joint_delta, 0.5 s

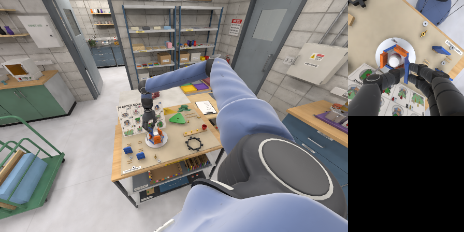R joints 95 51 -112 102 -70 1 43, 739 -355 1057, -1 5 -100, -13 99 5, 5, tips 0 -13 176, 15 15 178, -15 14 178. Torso joints 929. Base. Camera 121 -65 1754, 57 -50 -65, -66 -75 0

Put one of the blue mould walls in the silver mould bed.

R486498500500514485501495t500512494i500489496m500490496 B500500500
